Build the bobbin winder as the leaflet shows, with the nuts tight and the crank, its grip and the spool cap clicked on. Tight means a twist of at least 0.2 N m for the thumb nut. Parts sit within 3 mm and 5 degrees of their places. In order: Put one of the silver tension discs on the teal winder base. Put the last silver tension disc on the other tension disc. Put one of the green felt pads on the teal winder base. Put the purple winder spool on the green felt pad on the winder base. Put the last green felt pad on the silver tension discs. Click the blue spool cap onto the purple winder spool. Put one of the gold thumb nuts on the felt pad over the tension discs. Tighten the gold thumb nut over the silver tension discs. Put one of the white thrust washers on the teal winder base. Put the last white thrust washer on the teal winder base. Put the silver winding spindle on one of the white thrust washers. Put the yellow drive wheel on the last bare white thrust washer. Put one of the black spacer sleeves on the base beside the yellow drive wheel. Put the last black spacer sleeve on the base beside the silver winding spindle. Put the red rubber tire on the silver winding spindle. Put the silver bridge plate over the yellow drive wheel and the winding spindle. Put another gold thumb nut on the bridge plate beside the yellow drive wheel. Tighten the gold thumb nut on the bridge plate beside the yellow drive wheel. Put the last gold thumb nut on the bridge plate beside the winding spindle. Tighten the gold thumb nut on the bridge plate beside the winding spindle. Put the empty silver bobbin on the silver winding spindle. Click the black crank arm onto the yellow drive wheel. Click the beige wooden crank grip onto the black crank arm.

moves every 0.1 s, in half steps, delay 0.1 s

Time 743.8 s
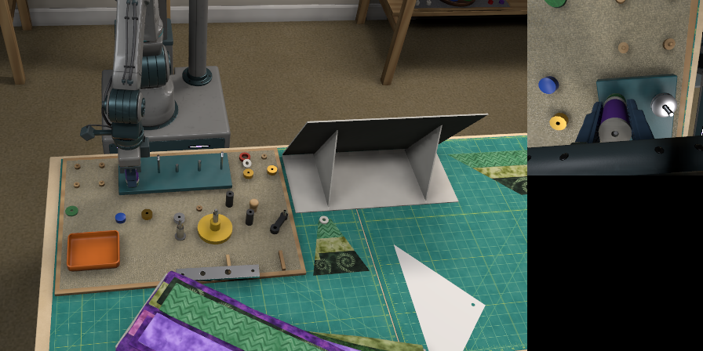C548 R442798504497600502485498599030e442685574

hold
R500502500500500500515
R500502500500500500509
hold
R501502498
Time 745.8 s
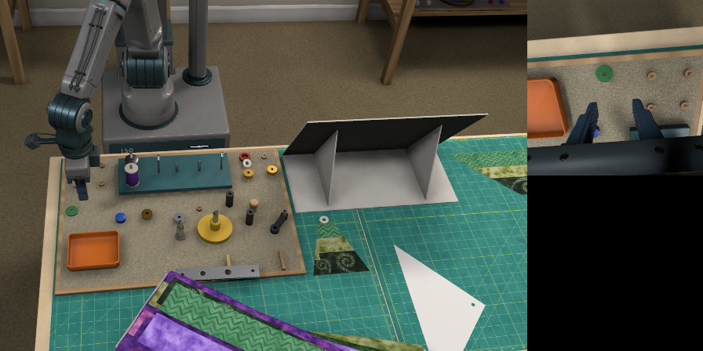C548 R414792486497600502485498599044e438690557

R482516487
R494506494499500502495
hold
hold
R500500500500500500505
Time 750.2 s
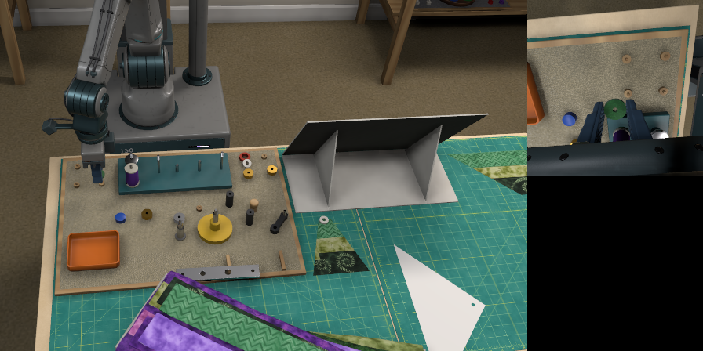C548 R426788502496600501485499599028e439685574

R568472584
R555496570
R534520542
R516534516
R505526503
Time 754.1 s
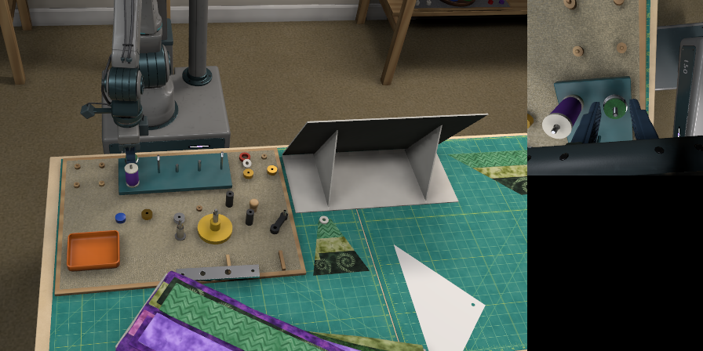C548 R440793519497600501485498599037e438684592

R501434487
R498428467
R498448439
R495476415
R494500396
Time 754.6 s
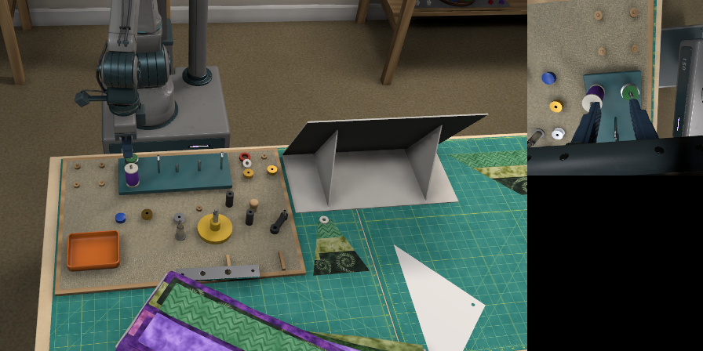C548 R440779510497600501485498599037e438684593

R492510388
R495518391
R496528401
R499548428
R498564458
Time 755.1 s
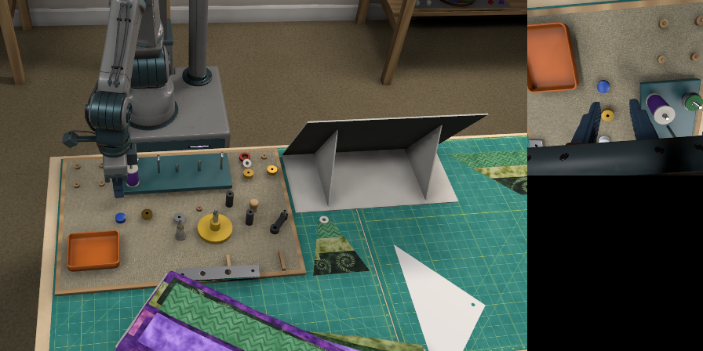C548 R438785482497600502485498599037e444688561

R500560484
R500544496
R499524502
hold
R500500500
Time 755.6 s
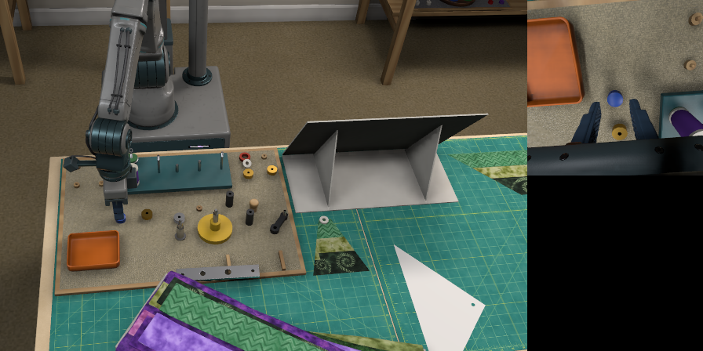C548 R438795480497600501485498599037e444691555

hold
hold
R502516501
R502532501
R501538498
R499534497500500500497
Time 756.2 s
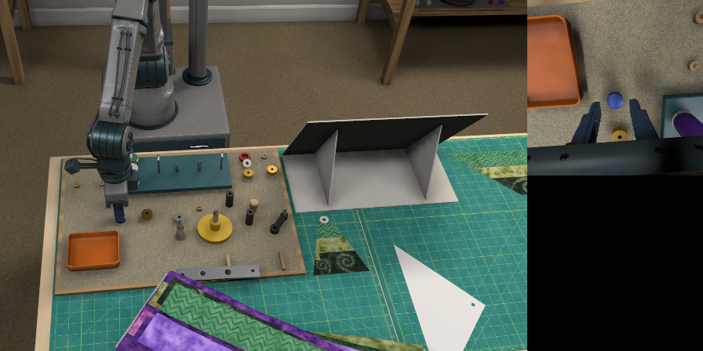C548 R439799480497600501485498599037e445692552

R501522498500500500496
R500512500500500500497
hold
R499502502
hold
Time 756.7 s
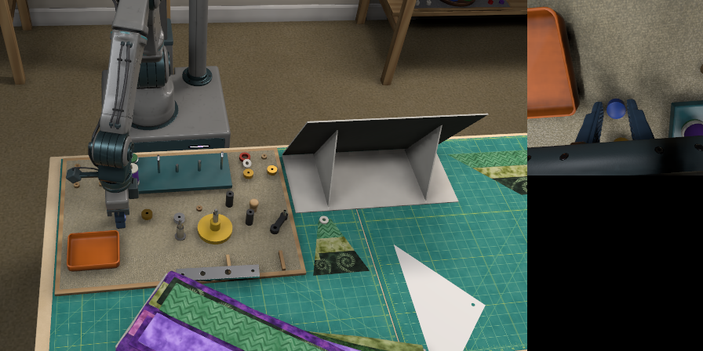C548 R439803479497600501485498599031e445693550

R500500500
R500500500500500500497
R500500500500500500496
R500500500500500500497
hold
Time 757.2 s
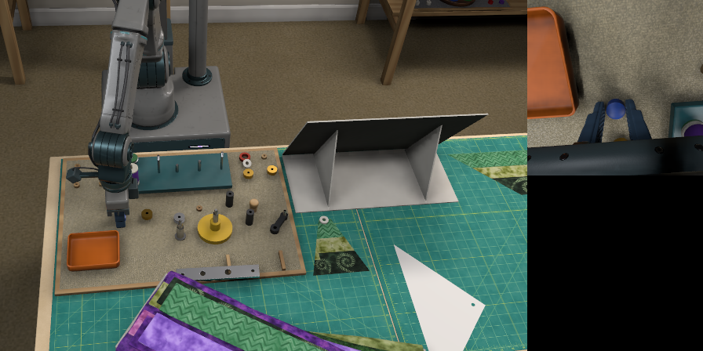C548 R439803479497600501485498599025e445693550

R500500500500500500497
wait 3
R499474502
R499448506
R503428527
R509422549
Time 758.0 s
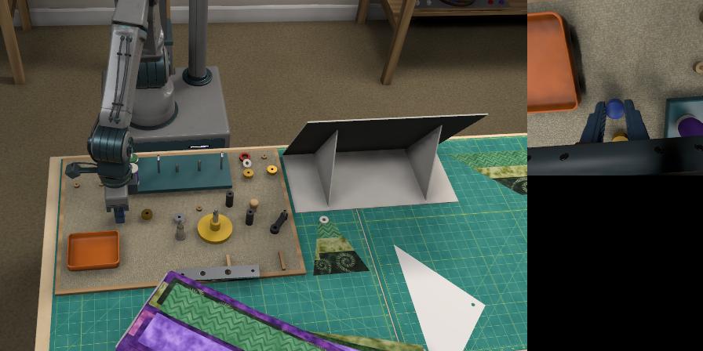C548 R438796481497600501485498599024e444690557

R514418570
R515422584
R512442585
R510466579
R507502550
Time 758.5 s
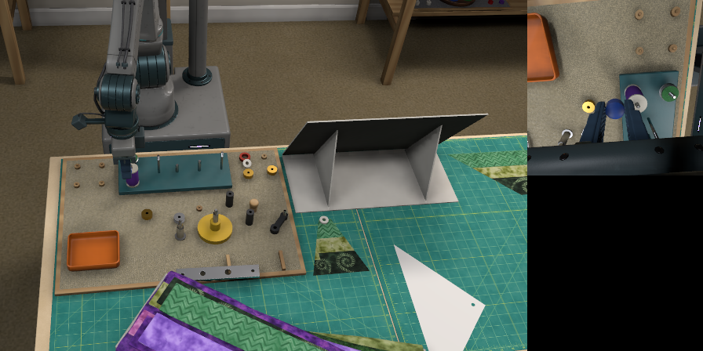C548 R442778500497600501485499599024e440684583

R504526521
R503526504
hold
R499500502
hold
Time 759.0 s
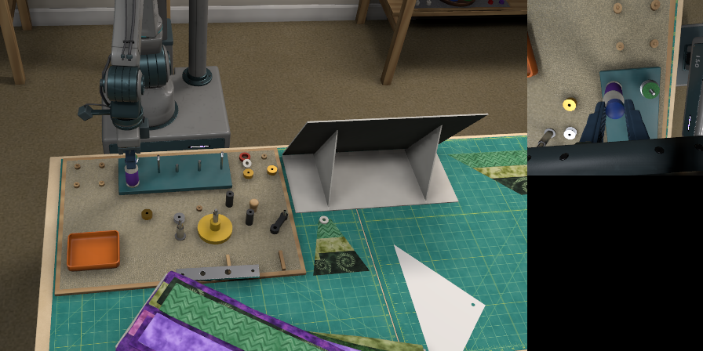C548 R443781505497600501485498599024e440684584

hold
hold
R499506497
R498510495
R498510495
